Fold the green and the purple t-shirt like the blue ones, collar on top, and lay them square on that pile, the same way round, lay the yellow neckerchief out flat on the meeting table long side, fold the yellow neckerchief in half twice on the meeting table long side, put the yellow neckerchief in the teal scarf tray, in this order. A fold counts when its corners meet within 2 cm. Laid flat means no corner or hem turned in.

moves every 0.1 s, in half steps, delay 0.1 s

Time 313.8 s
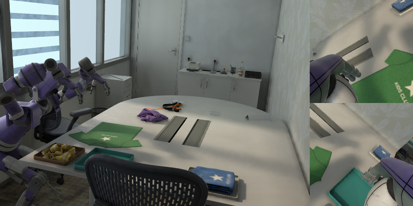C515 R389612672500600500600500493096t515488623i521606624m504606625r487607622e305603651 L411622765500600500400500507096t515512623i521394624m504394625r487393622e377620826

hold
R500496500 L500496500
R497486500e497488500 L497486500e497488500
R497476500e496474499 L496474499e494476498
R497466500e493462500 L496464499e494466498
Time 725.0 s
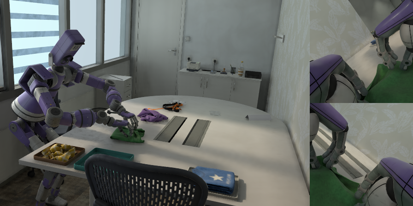C515 R467682737546588508587453515010t515534625i521559626m504559625r488560622e359644690 L470681762537589472429546552009t515465625i521441626m504441625r488440622e412631859

R533500491 L537506497
R532502493 L536506498
R530502492 L536504498
R526502494 L530504496
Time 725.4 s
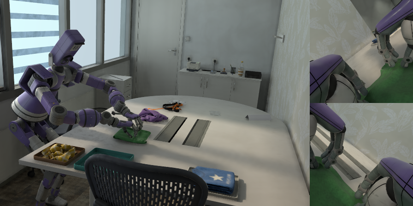C515 R473683735546588508587453515010t515534625i521559626m504559625r488560622e364642693 L478682762537589472429546552009t515465625i521441626m504441625r488440622e413631855

R519500494 L521502498
R510500497 L510500500
L503500500
hold
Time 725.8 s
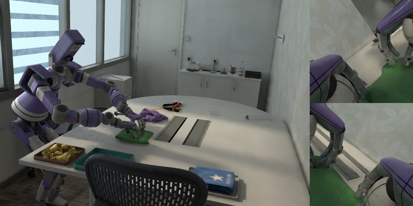C515 R477683734546588508587453515010t515534625i521559626m504559625r488560622e367640695 L482682761537589472429546552009t515465625i521441626m504441625r488440622e414630852

hold
hold
R503494500498498506500t500495499i500505499m500504500r500504500e511474495 L502494501502496504500t500506500i500495500m500495500r500495500e508480496
R504486498498498513500t500490499i500510499m500510500r500510500e523452492 L503486502507492510500t500513499i500490500m500489500r500490500
R503476495496498519500t500487500i500513500m500512500r500511500 L504476505510488517500t500516499i500488500m500487500r500489500
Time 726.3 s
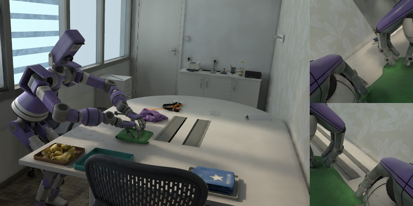C515 R478682734543590508588456516015t515532624i521562625m504562625r488562622e368638694 L483681761536590474427544551015t515468625i521438626m504438625r488437622e415629852

R503474495495496524500m500509500r500509500 L504472508512486521500t500509500r500492500
R506468495494496525500 L507470507514486522500
R506468495494496525500 L507470507513484524500
R505466496494496525500 L507468507513484524500t500499500
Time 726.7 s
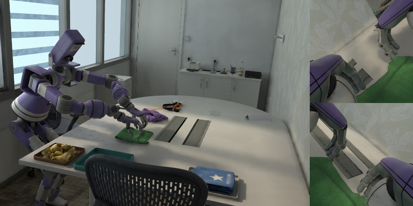C515 R478676732527596505594473519037t515521624i521573625m504573625r488573622e374625694 L483676763524596486416528546037t515480624i521428626m504427625r488427622e419618848

R502466497495496524500 L508470506512486521500
R502472497495496521500 L507474505510488517500
R504480498496496517500 L502480504507490515500
R502490501499498509500 L502490504504494508500
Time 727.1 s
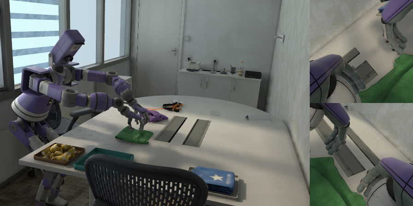C515 R478670731512599502597488523037t515521624i521573625m504573625r488573622e380616698 L484671765512599494409513540037t515479624i521428626m504427625r488427622e420610842

hold
R500500500
hold
R499500502 L497500500500502500500
R484502506501502498500e490492483 L485502504500506500500e498494513
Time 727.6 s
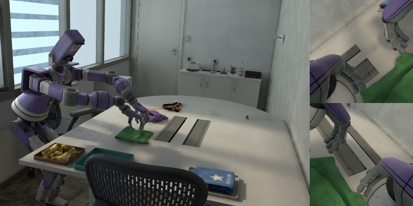C515 R478669731508600502597492524037t515521624i521573625m504573625r488573622e381615700 L484669766508600497408509537037t515479624i521428626m504427625r488427622e421609841

R468504511501504496500e479490468 L471506506498510496500e496494529
R450506519502504494500 L455508512496514495500
R438508525502506494500 L445510515496518495500
R435510525502506494500 L441512517496520495500
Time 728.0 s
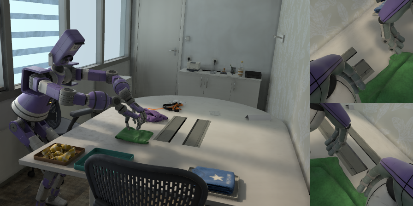C515 R472670734511599502597488522037t515521624i521573625m504573625r488573622e377614694 L478670767510599495411511544037t515479624i521428626m504427625r488427622e420608847

R434514527502506494500 L437512517496520495500
R435514525502506494500 L438512515496520495500
R437512524502506494500e471518475 L440512516496520495500e482506546
R445510522502506494500e477514481 L450510516496516495500e485504538
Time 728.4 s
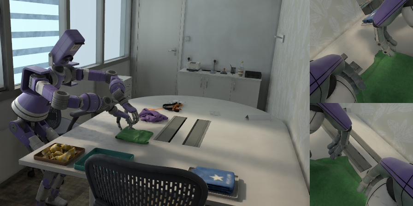C515 R458672740517599503597483517037t515521624i521573625m504573625r488573622e369618686 L465673770514599490419517556037t515479624i521428626m504427625r488427622e417611859

R461508517501504496500 L464506509498512496500
R480506508 L480504503
R493502503
hold
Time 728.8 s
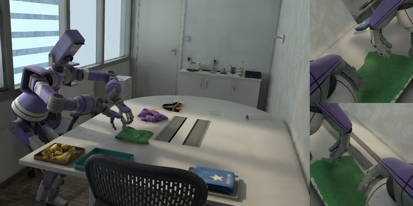C515 R449674743521598503597479513037t515521624i521573625m504573625r488573622e365620683 L457674773516598487425521563037t515479624i521428626m504427625r488427622e414612866

hold
R501508498501500498500 L500508500498500499500
R501516498 L501516498
R500524497501500496500 L500524500497500498500
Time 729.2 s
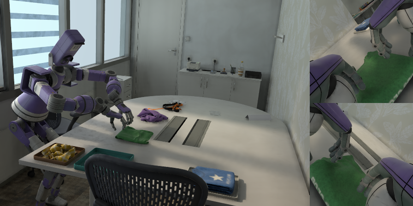C515 R449674744521598503597479514037t515521624i521573625m504573625r488573622e365621683 L457675773516598487425521563037t515479624i521428626m504427625r488427622e414612866

R500530497501500496500 L500526500496500495500
R500532497501500496500 L499530502496500495500
R498532499501500496500 L500532500
R497532500 L500532500498500499500
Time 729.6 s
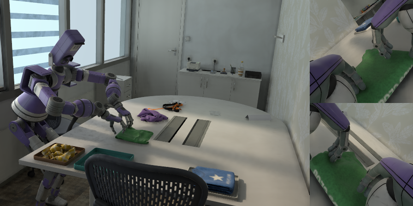C515 R449681743524597503596476513037t515521624i521573625m504573625r488573622e363625683 L457681773519597484426525562037t515479624i521428626m504427625r488427622e413617866

R500528500 L498528499
R502524501 L500526500
R502520501 L500520500
L500510500
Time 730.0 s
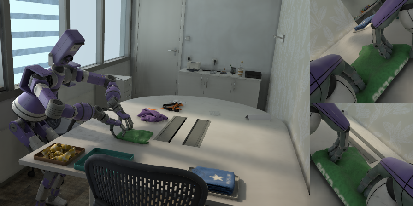C515 R449687743525597503596475513037t515521624i521573625m504573625r488573622e362630684 L457687772519597484426525562037t515479624i521428626m504427625r488427622e412622865

R498506499
L500506500500500500500
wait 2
Lt501501501i501500500
Rt501503500i500497500m500498500r500497500 Lt501498500i501504499m500503500r500503500
Rt500505500i500495500m500495500r500495500 Lt501496500i500506500m500505500r500505500
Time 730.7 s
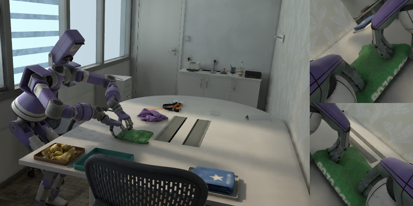C515 R449687743525597504596475513036t515522624i521573625m504573625r488573622e362630684 L457687772519597483426526562036t514479624i521428626m504427625r488427622e412623865

Ri500495500r500495500 Lt501495500r500505500
Rt500504500i500495500m500495500r500495500 Li500504500m500505500r500505500
Rt500503500i500494500m500495500r500495500 Lt500497500i500506500m500505500r500505500
Rt500503500i500494500m500495500r500495500 Lt500497500i500506500m500505500r500505500
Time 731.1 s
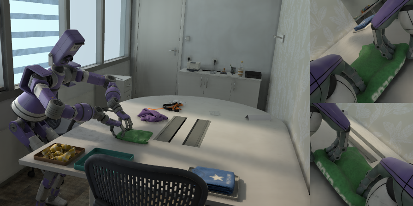C515 R449687743525597504596475513026t515527624i521567626m504568625r488568622e362630684 L457687772519597483426526562027t515474624i521433626m504432625r488433622e412623865

Rt500504500i500494500m500495500r500495500 Lt500496500i500506500m500505500r500505500
Rt500504500i500494500m500495500r500495500 Lt500496500i500507499m500505500r500505500
Rt500504500i500493499m500494500r500494500 Lt500496500i500508499m500506500r500505500
Rt500504500i500492499m500494500r500494500 Lt500495500m500506500r500505500
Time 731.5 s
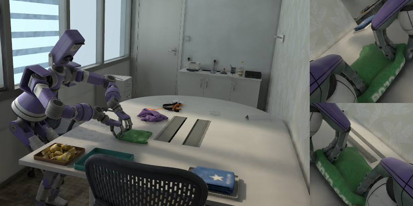C515 R449688743525597504596475513016t516531624i521561626m504562626r488561622e362630684 L457687772520597483426526562017t515470624i521439626m504438626r488440622e412623865

Rt499505500i500493499m500494499r500494500 Lt500495500i500507500m500506500r500505500
R500504500500500500500t499505499i499493499m500493499r500494499 Lt499494499i500507499m500507499r500506500
Rt499507499i499493499m500493499r500493499 Lt499493500i499509499m500507499r500506500
Rt500502499m501493499r500494499 Li499505499m500508499r500506499
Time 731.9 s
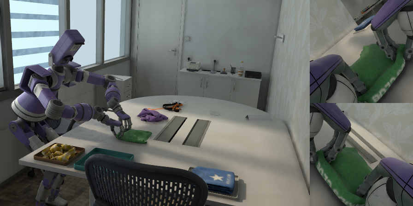C515 R449687743526597504596474513009t515532625i521556626m503557626r487554622e362630684 L457687772520597483426526562010t515468625i522444627m504443626r488447622e412623865

Rt500507498i500494498m501497498r500495500 Lt500491498i499508498m500505498r500505499
R500506497t501517495i499489496m501494497r500496500 Lt501480493i499514495m501509496
Rt502526491i499486494m500493496 Lt502471489i498518493m501511495r500502500
Rt502527490i499484493m500492496 Lt502471489
